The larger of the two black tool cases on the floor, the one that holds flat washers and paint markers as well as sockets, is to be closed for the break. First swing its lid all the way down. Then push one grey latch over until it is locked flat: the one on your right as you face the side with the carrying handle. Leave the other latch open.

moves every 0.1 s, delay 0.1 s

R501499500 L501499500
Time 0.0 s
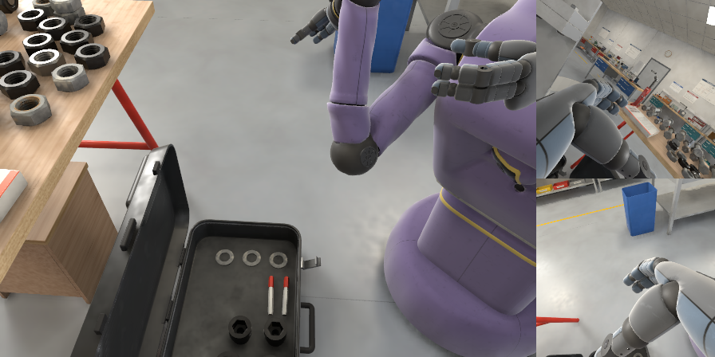C547 R519612456428568515549534580083t517489604i526592607m507592607e543636394 L555559353414519547549509587082t517511604i526408607m507408607e625595294

R501502500e506501491 L500502501e486532510
R500508499e509500479 L499509500e465574532
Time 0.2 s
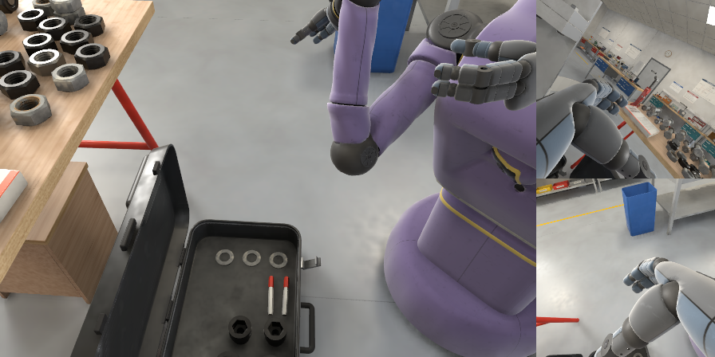C547 R519612456428568515549534580083t517489604i526592607m507592607e543636394 L555559353413519546549509587082t517511604i526408607m507408607e625595294

R499514499e507502475 L499515499e458593553
R500513500e504502479 L501514499e464582566
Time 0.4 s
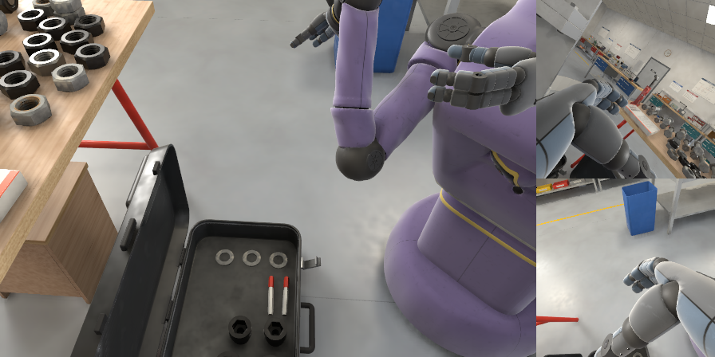C547 R519615456428568515549534581083t517489604i526592607m507592607e545636390 L554562353414519547549509587082t517511604i526408607m507408607e617609300

R503506502e504497484 L504505502e476560572
R504499503e505496491 Le489533554
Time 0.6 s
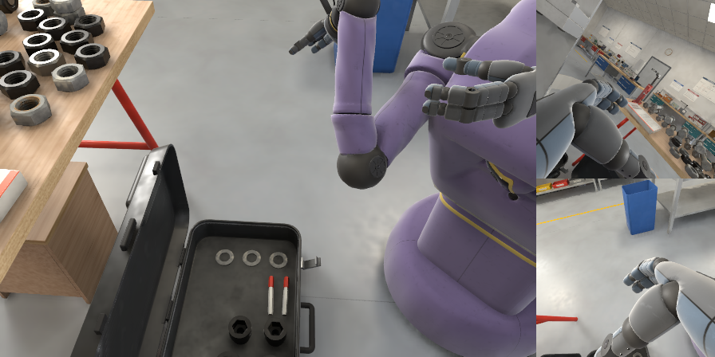C547 R519618456428568515549534580083t517489604i526592607m507592607e545636385 L554565352414519547549508587082t517511604i526408607m507408607e609628315

Re505500496
hold
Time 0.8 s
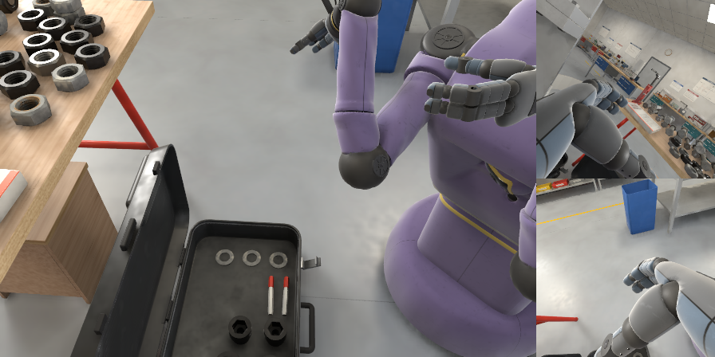C547 R519618457428568515548534580083t517489604i526592607m507592607e545634383 L555565353414519547549509587082t517511604i526408607m507408607e605635328

L501499499
hold
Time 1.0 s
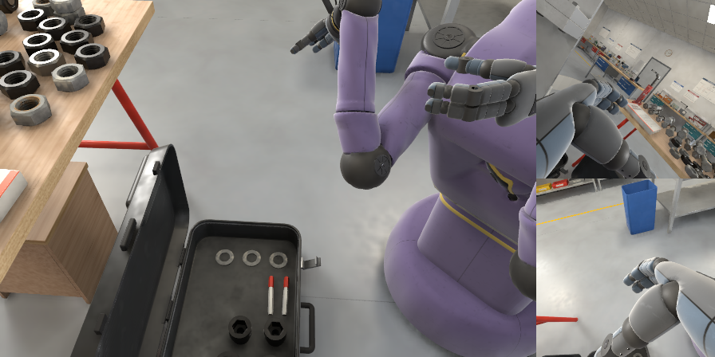C547 R519618457428568515549534580083t517489604i526592607m507592607e546634383 L555565353414519547549509587082t517511604i526408607m507408607e605635328

R500498500
R498498499501498500500
R495497499503495499500
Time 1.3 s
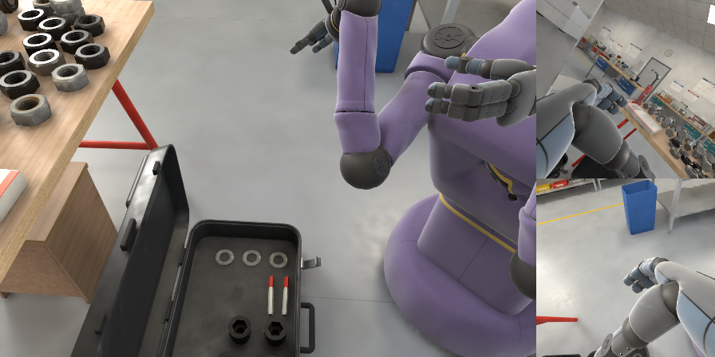C547 R519618457428568515549534580083t517489604i526592607m507592607e546634383 L555565353414519547549509587082t517511604i526408607m507408607e605635328

R490495499505492498500e499507504
R485493499506489498500e497509506
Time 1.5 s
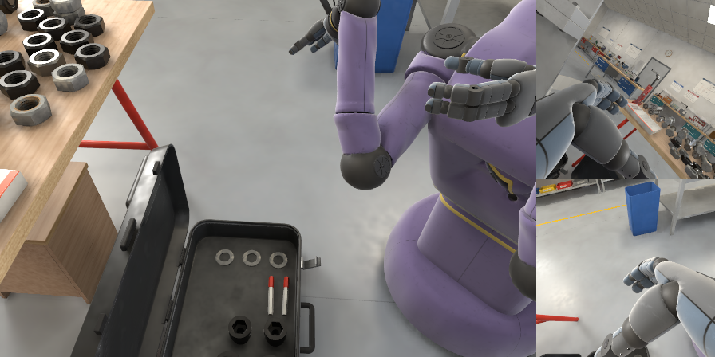C547 R518618456428568514546532583083t517489604i526592607m507592607e546634383 L555565353414519547549509587082t517511604i526408607m507408607e605635328

R481493499508487497500e497509507
R477492497510484495500e497510507
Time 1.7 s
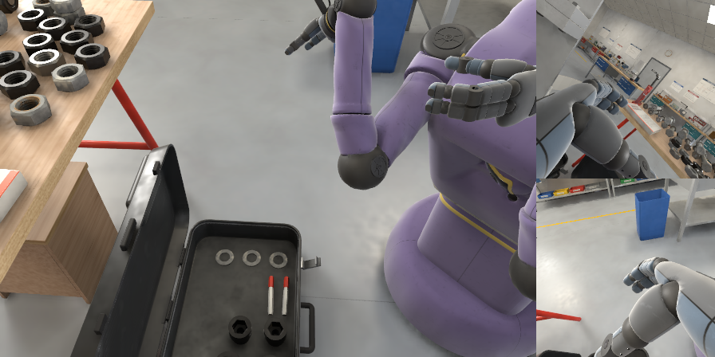C547 R514617456428569511540527588083t517489604i526592607m507592607e545635384 L555565353414519547549509587082t517511604i526408607m507408607e605635328

R473493495512481494500e496512509
R469493494514478494500e496513510
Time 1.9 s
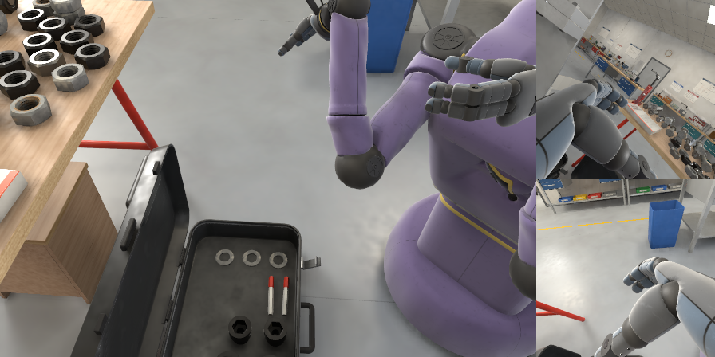C547 R509616455430571508530519594083t517489604i526592607m507592607e544637386 L555565353414519547549509587082t517511604i526408607m507408607e605635328

R466493493516476492500e495513512
R464494491518474491500e495514514
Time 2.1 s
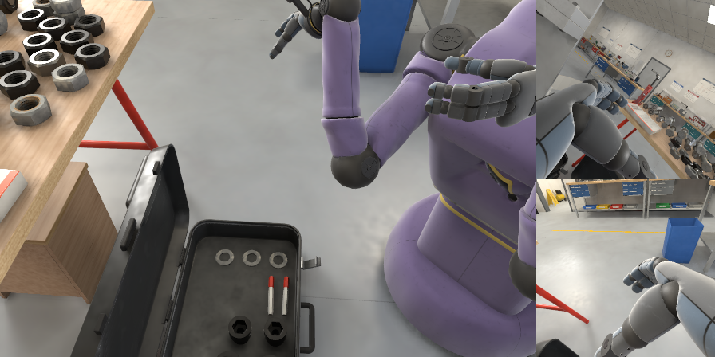C547 R503615454432573504514508599083t517489604i526592607m507592607e542639388 L555565353414519547549509587082t517511604i526408607m507408607e605635328

R463497488519472490500e495515515
R462500486521470489500e495515516
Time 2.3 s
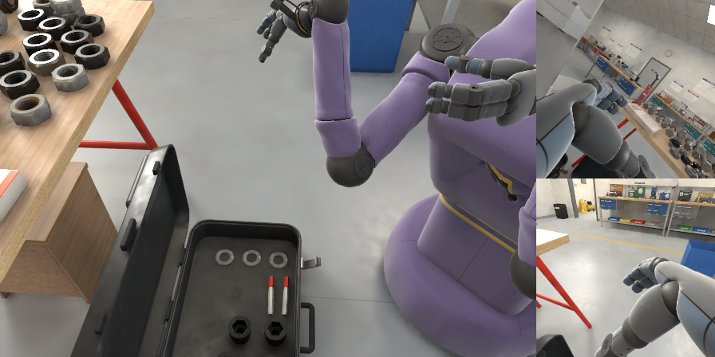C547 R495614452437578502494493600083t517489604i526592607m507592607e541642391 L555565353414519547549509587082t517511604i526408607m507408607e605635328

R460503485522468488500e495515518 L501499500
R460506484523468487500e494515520
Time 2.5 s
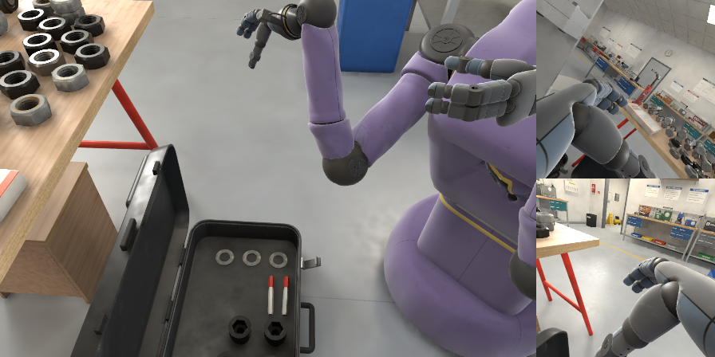C547 R487615449444583501471479593083t517489604i526592607m507592607e539645395 L555565353414519547549509587082t517511604i526408607m507408607e605635328

R462510483525467487500e495516521
R462514482526466487500e496516522
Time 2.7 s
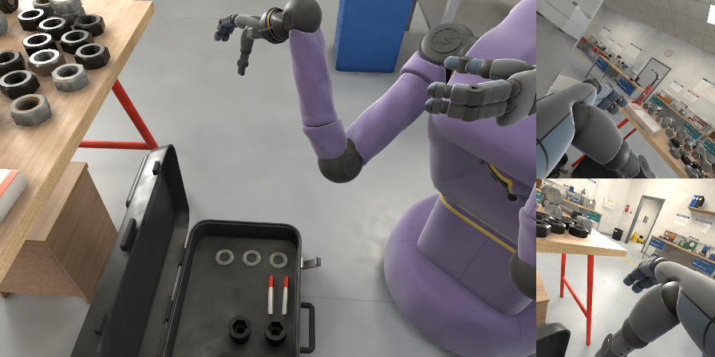C547 R478617446452588504447468579083t517489604i526592607m507592607e537647399 L555565353414519547549509587082t517511604i526408607m507408607e605635328

R464517482526465487500e496515523
R467521483525465487500e496514524
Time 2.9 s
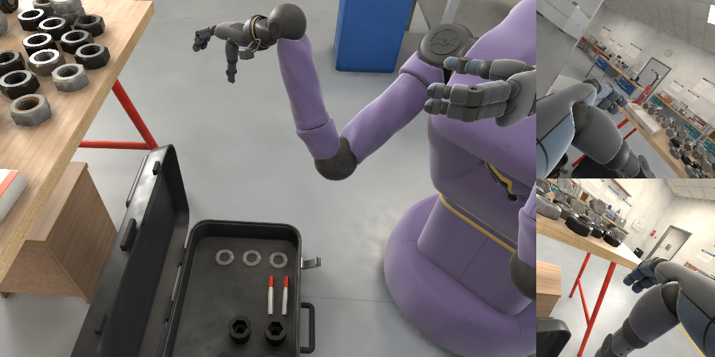C547 R470620442460591510426461555083t517489604i526592607m507592607e536651404 L555565353414519547549509587082t517511604i526408607m507408607e605635328

R469525484525464488500
R471528485524464489500
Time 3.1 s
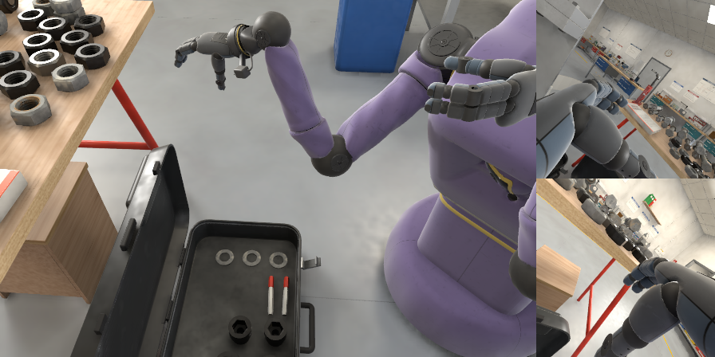C547 R462625439465592519411462525083t517489604i526592607m507592607e535653410 L555565353414519547549509587082t517511604i526408607m507408607e605635328

R475530487523465490500
R478532489522465491500
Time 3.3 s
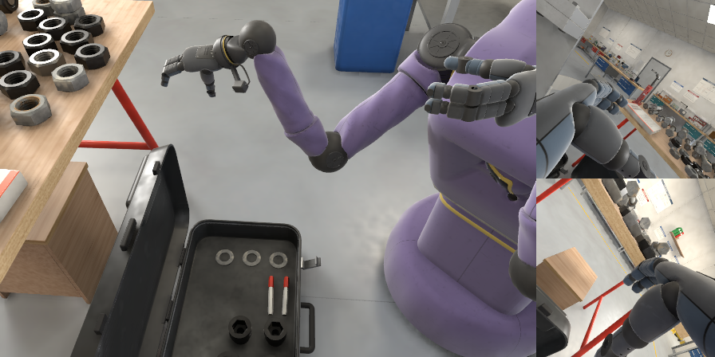C547 R455631436467591527406468492083t517489604i526592607m507592607e534656415 L555565353414519547549509587082t517511604i526408607m507408607e605635328

R481532490520465492500
R484532492518466494500
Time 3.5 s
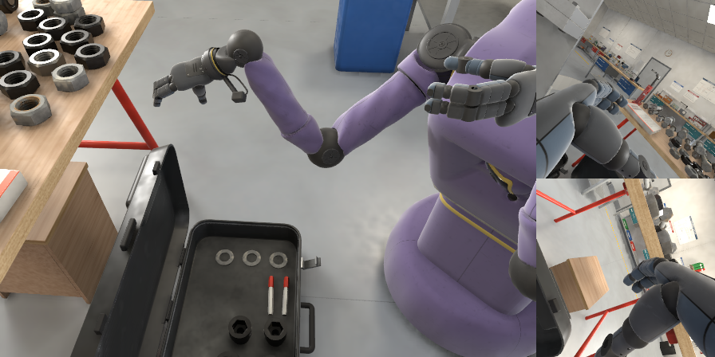C547 R450638434466588533410479463083t517489604i526592607m507592607e533658421 L555565353414519547549509587082t517511604i526408607m507408607e605635328

R488532495516468496500
R490531497514470497500
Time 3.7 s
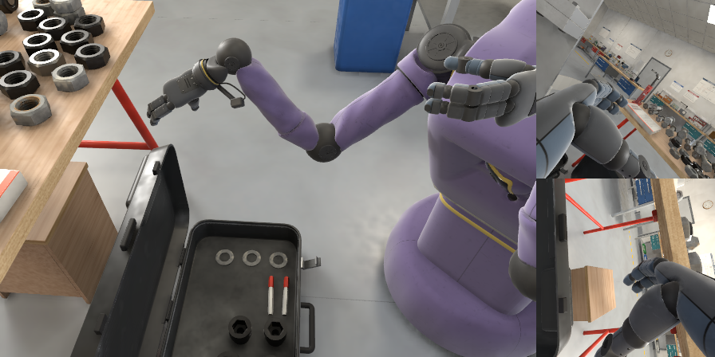C547 R445645432461585536422490439083t517489604i526592607m507592607e533660427 L555565353414519547549509587082t517511604i526408607m507408607e605635328

R492528498512471497500
R495526500509473498500
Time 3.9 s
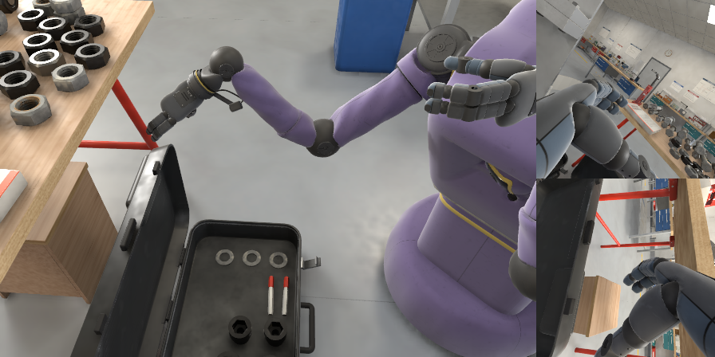C547 R442653432455582536438500422083t517489604i526592607m507592607e533661433 L555565353414519547549509587082t517511604i526408607m507408607e605635328

R497524502507475500500
R498522502506477501500
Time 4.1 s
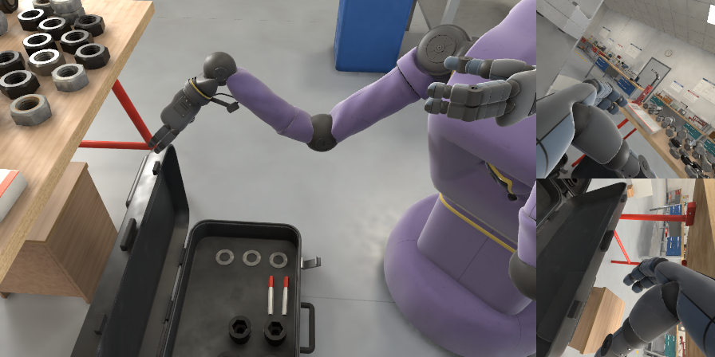C547 R440659431449580532456507411083t517489604i526592607m507592607e533661438 L555565353414519547549509587082t517511604i526408607m507408607e605635328

R499518503505480501500
R500515504503482502500
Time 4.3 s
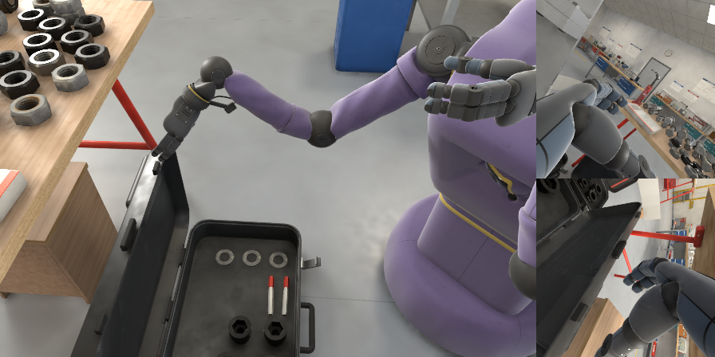C547 R439664431443578526472512405083t517489604i526592607m507592607e533662442 L555565353414519547549509587082t517511604i526408607m507408607e606635328

R500513504502484502500e500499515
R500511504501487502500e500498515
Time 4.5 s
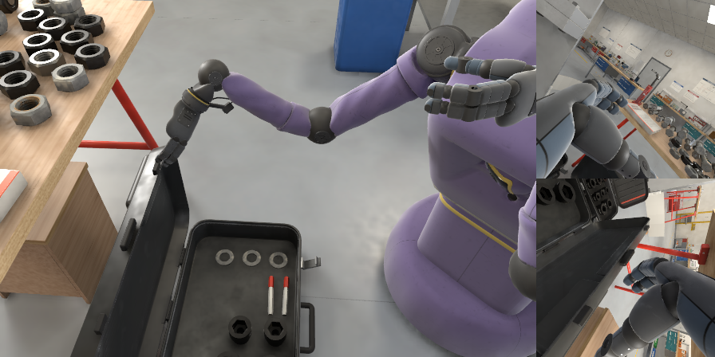C547 R438668432439577520486514402083t517489604i526592607m507592607e533662445 L555565353414519547549509587082t517511604i526408607m507408607e606635328

R501508503501489502500e500498511
R502506503501491502500e500498508
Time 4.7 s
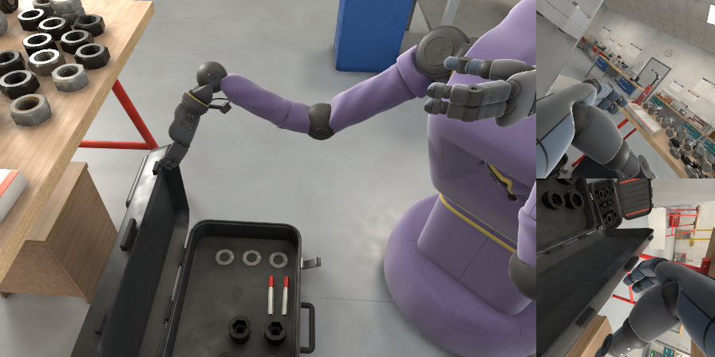C547 R438671433436576514496515401083t517489604i526592607m507592607e533662449 L555565353414519547549509587082t517511604i526408607m507408607e605635328

R501504503500493502500e500499506
R501502502500495502500e500499504
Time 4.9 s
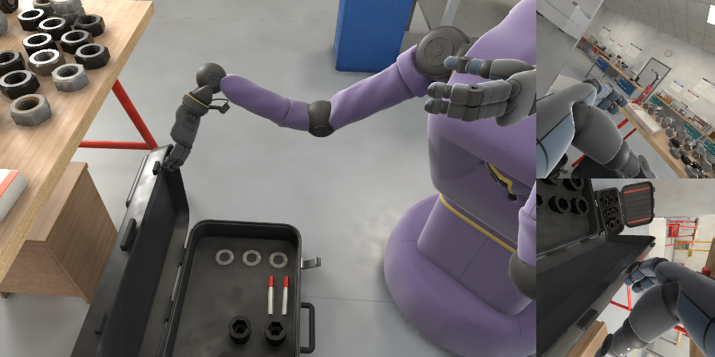C547 R438673433434575510503516401083t517489604i526592607m507592607e533662451 L555565353414519547549509587082t517511604i526408607m507408607e605635328

R501501502500497501500
hold
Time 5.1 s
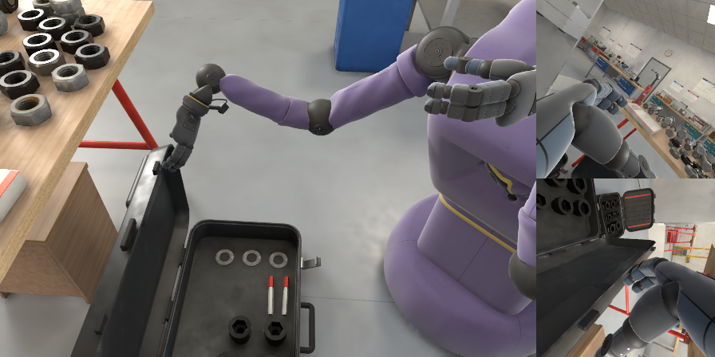C547 R438674433433574507507516401083t517489604i526592607m507592607e534662452 L555565353414519547549509587082t517511604i526408607m507408607e605635328

hold
hold
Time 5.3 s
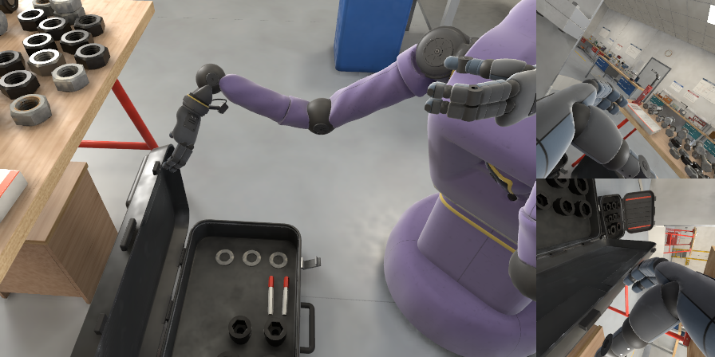C547 R438674434433574506508515402083t517489604i526592607m507592607e533661453 L555565353414519547549509587082t517511604i526408607m507408607e605635328

hold
R502497499
R503496499
